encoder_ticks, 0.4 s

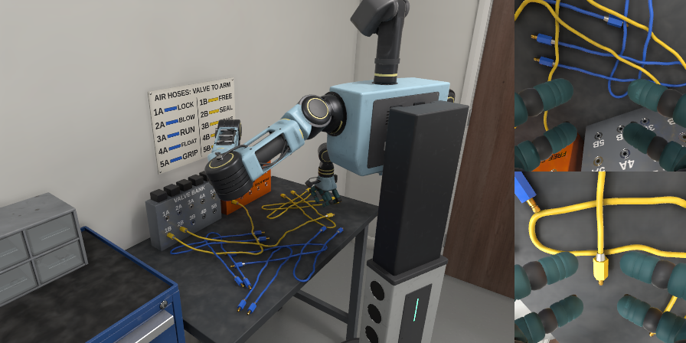R joints 16 14 -55 105 21 -102 57, 327 -24 880, 0 0 -100, 100 3 0, 25, tips 19 -21 108, 19 20 108, -19 20 108, -19 -20 108. L joints -39 64 33 135 69 -97 -62, 303 371 1030, 0 0 -100, 0 100 0, 34, tips 19 25 110, 19 -25 109, -19 -25 109, -19 25 110. Torso joints 833. Base. Camera -719 779 1549, 83 -41 -37, -45 -90 -2
2226,2202,1418,3241,2287,886,2694,25,19,-21,108,19,20,108,-19,20,108,-19,-20,108,1600,2776,2418,3583,2832,944,1344,34,19,25,110,19,-25,109,-19,-25,109,-19,25,110,833,0,0,2048

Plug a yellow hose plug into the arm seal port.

2200,2210,1405,3141,2265,1008,2668,25,19,-21,109,19,21,109,-19,21,109,-19,-21,109,1600,2776,2418,3583,2832,944,1344,35,19,26,110,19,-25,109,-19,-26,110,-19,26,110,833,0,0,2048
